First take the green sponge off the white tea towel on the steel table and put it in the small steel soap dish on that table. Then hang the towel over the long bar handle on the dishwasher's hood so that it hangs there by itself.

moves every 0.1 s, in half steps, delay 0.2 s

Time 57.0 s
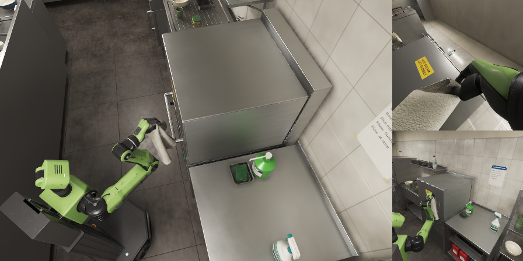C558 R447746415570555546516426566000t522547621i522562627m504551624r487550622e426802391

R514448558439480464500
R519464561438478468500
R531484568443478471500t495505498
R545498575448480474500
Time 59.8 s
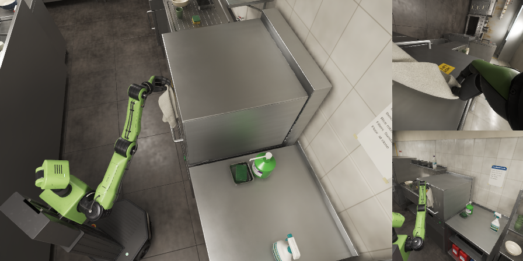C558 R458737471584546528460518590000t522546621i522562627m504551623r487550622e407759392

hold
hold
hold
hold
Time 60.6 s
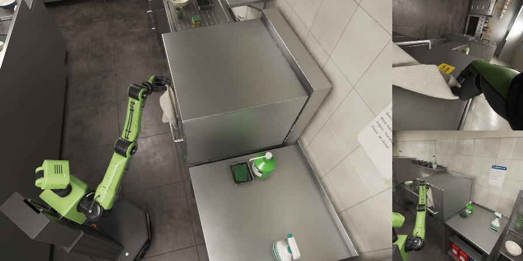C558 R458737471584546528460518590000t522546621i522562627m504551623r487550622e407759392

hold
hold
hold
hold
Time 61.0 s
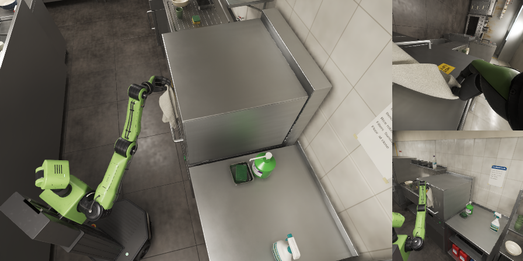C558 R458737471584546528460518590000t522546621i522562627m504551623r487550622e407759392

hold
hold
hold
hold
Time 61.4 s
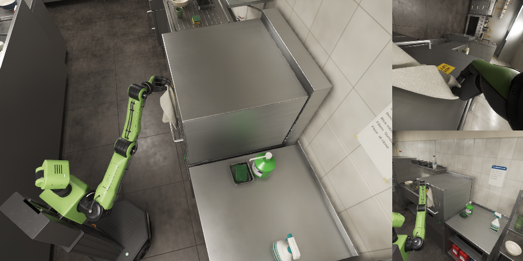C558 R458737471584546528460518590000t522546621i522562627m504551623r487550622e407759392

hold
hold
hold
hold
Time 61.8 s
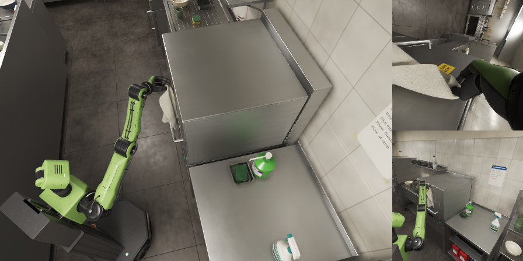C558 R458737471584546528460518590000t522546621i522562627m504551623r487550622e407759392

hold
hold
hold
hold
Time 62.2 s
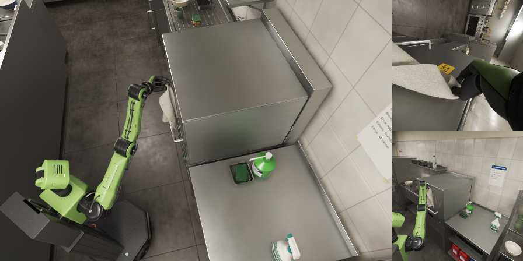C558 R458737471584546528460518590000t522546621i522562627m504551623r487550622e407759392

hold
hold
hold
hold
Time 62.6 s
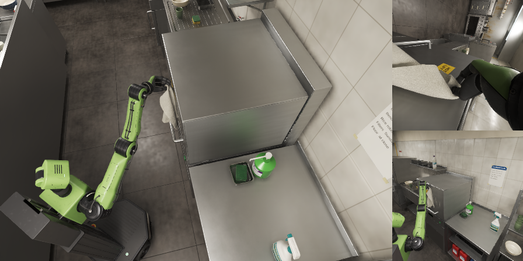C558 R458737471584546528460518590000t522546621i522562627m504551623r487550622e407759392

hold
hold
hold
hold
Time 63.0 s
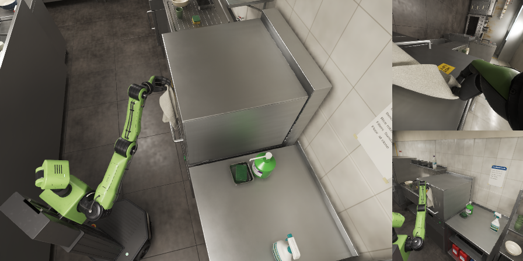C558 R458737471584546528460518590000t522546621i522562627m504551623r487550622e407759392

hold
hold
hold
hold
R494502518508504506500
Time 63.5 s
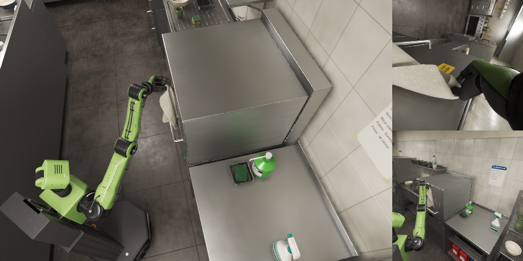C558 R458737471584546528460518590000t522546621i522562627m504551623r487550622e407759392

R490506535513506511500
R489508540513506509500
R491508531510502506500
R492508527509502502500
R493510529507502502500e477464481
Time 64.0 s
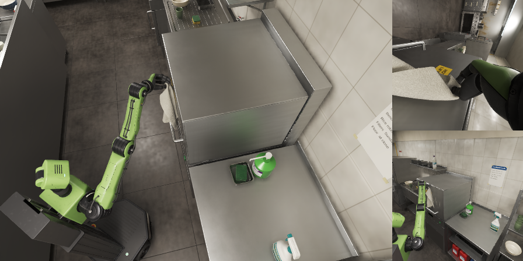C558 R457738476583549528462510592000t522546621i522562627m504551623r487550622e405756391

R490516533508500500500e475458482
R485524539510498498500e483488498
R485536547508496498500e494520518
R490542550506496499500e498530523
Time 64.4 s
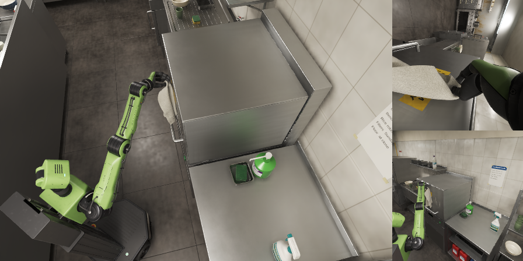C558 R455741482582548530463504593000t522546621i522562627m504551623r487550622e401749388

R493546537502496500500e501526520
R496550517495498503500e501524514
R500546494483500506500e506520507
R505540472472498505500e509506502
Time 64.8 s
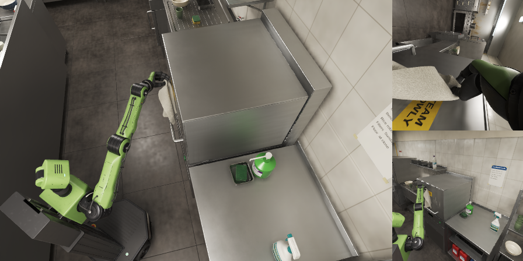C558 R453749491582546534461501592000t522546621i522562627m504551623r487550622e400753392

R510536458466498502500e509504496
R510534450465496500500e512502499
R512532448465494500500e511496495
R512530448466494502500e507486488
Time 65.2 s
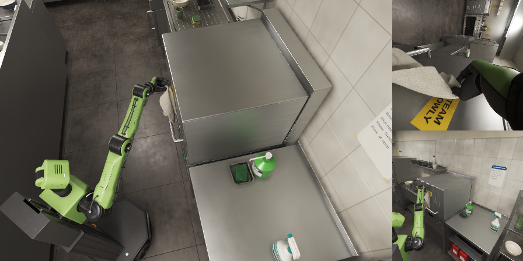C558 R454758487580554527460515590000t522546621i522562627m504551623r487550622e401755393

R510522448470494503500e507482486
R509518452474496502500e507488488
R508512465482496502500e506494492
Re503498497
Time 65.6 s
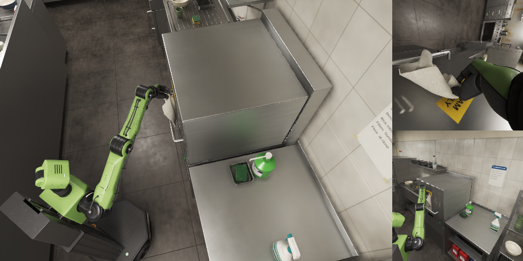C558 R456765476578560516456535583000t522546622i522562627m504550623r487550622e403754391

hold
hold
hold
hold
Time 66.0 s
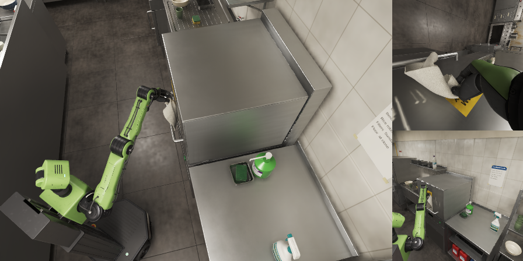C558 R457766472578562513454541579000t522546622i522562627m504550623r487550622e404753390

hold
hold
hold
hold
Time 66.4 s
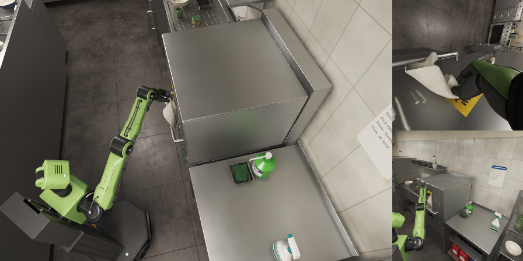C558 R457766471578562513454541579000t522546622i522562627m504550623r487550622e404753390

hold
hold
hold
hold
R498462499509500496500
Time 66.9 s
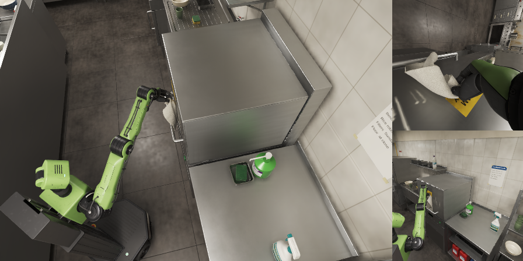C558 R457766472578562513454541579000t522546622i522562627m504550623r487550622e404753390

R498434499515500492500
R498464492505500497500e496484493
R502524491491500504500e502500500
R507550488483500508500e507506502
R506548482482500509500e509510502
